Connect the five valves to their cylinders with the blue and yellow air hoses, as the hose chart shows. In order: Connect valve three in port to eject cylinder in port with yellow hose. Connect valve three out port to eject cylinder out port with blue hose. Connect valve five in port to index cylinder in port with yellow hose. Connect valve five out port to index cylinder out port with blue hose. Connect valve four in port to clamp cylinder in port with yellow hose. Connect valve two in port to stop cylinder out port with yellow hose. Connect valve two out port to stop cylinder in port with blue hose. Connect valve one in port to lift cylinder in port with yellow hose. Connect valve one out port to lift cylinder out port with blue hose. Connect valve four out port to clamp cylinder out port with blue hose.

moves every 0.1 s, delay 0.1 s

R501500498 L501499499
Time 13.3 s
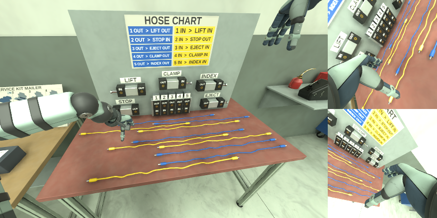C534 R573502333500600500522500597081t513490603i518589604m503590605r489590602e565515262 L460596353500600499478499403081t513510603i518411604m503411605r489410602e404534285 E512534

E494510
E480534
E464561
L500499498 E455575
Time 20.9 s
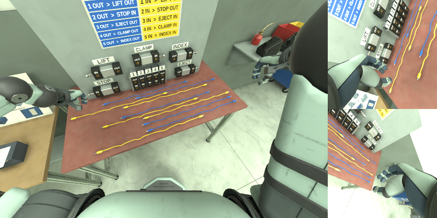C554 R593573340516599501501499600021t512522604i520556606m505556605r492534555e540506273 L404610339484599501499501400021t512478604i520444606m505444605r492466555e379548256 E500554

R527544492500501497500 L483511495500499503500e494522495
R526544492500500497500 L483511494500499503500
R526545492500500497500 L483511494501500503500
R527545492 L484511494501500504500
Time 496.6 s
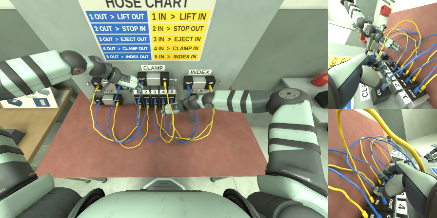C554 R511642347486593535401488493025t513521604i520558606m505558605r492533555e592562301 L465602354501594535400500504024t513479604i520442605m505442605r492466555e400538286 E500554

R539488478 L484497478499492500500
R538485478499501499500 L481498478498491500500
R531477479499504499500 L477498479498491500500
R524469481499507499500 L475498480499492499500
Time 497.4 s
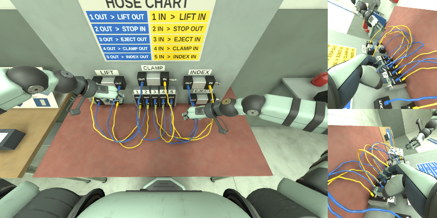C554 R536621329493594534401490508025t513521604i520558606m505558605r492533555e616551275 L446600337494595531402501479024t513479604i520442605m505442605r492466555e383544265 E500554

R534473494498512498500 L471501489499491500500
R540480497498512497500 L470501490498491500500
R543487499497511497500 L472501491498492500500
R544492502497510498500 L475502493499493500500
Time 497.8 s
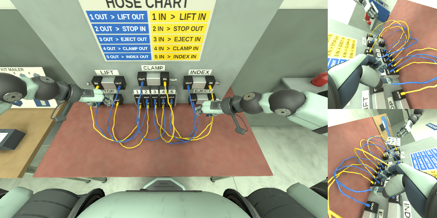C554 R550608326502595531404493526025t513521604i520558606m505558605r492533555e623552261 L433601333491596528406501466024t513479604i520442605m505442605r492466555e378552256 E500554

R545495503498510498500 L476502495499493500500
R545495503498510498500 L477502495499493501500
R544495502498510498500 L478501494499494501500
R541495501498509498500 L479501495499494500500
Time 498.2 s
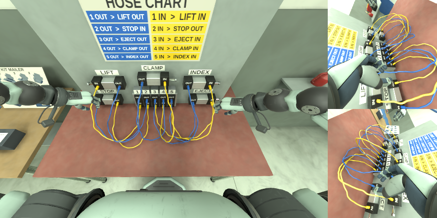C554 R570606327508596526409497541025t513521604i520558606m505558605r492533555e627559251 L422602331488596525410501456024t513479604i520442605m505442605r492466555e376559251 E500554

R533495501499508498500 L482501496499495500500
R523496501499506498500 L487500497500496500500
R512498500 L494500498500498500500
hold
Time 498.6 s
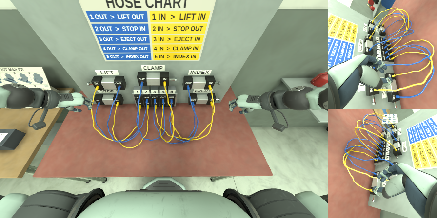C554 R585604328514596523415500552025t513521604i520558606m505558605r492533555e628563247 L413603329487596523414501449024t513479604i520442605m505442605r492466555e374564248 E500554

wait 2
L500499498
hold
R500500500
hold
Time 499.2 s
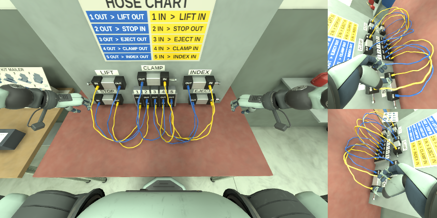C554 R586604328514596523415500552025t513521604i520558606m505558605r492533555e628563247 L413603329487596523414500449024t513479604i520442605m505442605r492466555e375564248 E500554

hold
hold
hold
hold
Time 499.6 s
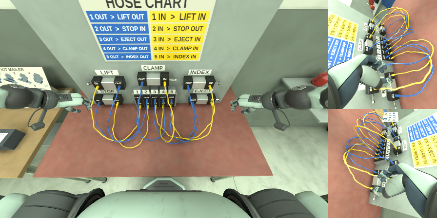C554 R586604328514596523415500552025t513521604i520558606m505558605r492533555e628562247 L413603329487596523414500449024t513479604i520442605m505442605r492466555e375564248 E500554

hold
hold
hold
hold
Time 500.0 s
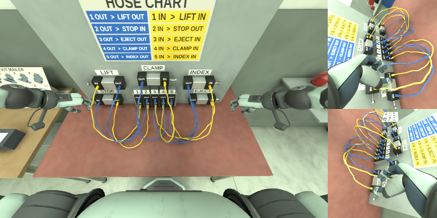C554 R586604328514596523415500552025t513521604i520558606m505558605r492533555e628562247 L413603329487596523414500449024t513479604i520442605m505442605r492466555e375564248 E500554

hold
hold
hold
hold
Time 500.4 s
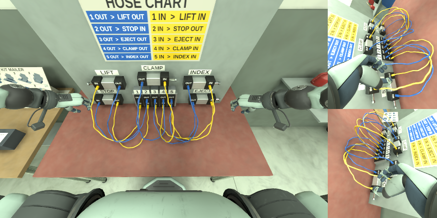C554 R586604328514596523415500552025t513521604i520558606m505558605r492533555e628562247 L413603329487596523414500449024t513479604i520442605m505442605r492466555e375564248 E500554

done
